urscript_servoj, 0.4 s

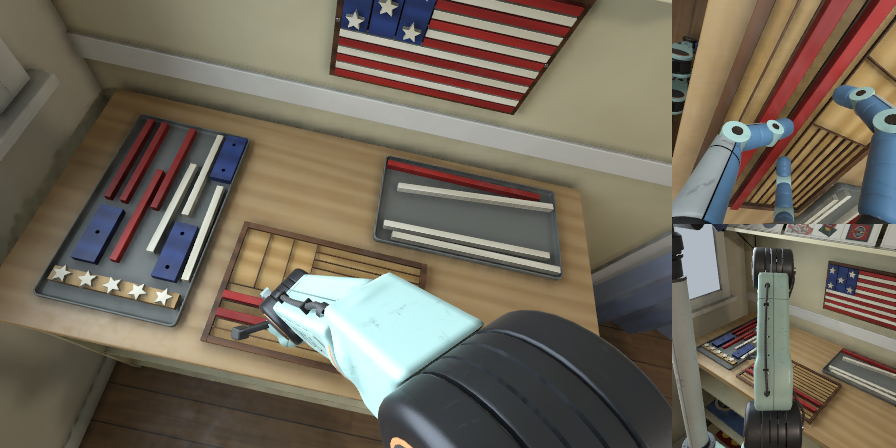R joints -39 33 118 -19 18 60, 367 285 900, 14 4 -99, 99 -7 14, 65, tips 0 2 141, 52 30 146, -52 30 147. Torso joints 320. Base. Camera 194 257 1647, 47 -3 -88, 13 -99 10
servoj([-0.6798, 0.5821, 2.0647, -0.3279, 0.3149, 1.0508])
rq_move(138)
set_thumb([0.000, 0.002, 0.141])
set_index([0.052, 0.030, 0.146])
set_middle([-0.052, 0.030, 0.147])
set_torso([0.320])
set_base([0.000, 0.000, 0.0000])

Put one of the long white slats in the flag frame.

servoj([-0.6805, 0.5840, 2.0635, -0.3277, 0.3141, 1.0509])
rq_move(124)
set_thumb([0.000, 0.002, 0.140])
set_index([0.057, 0.033, 0.146])
set_middle([-0.058, 0.033, 0.147])
set_base([0.000, 0.000, -0.0001])
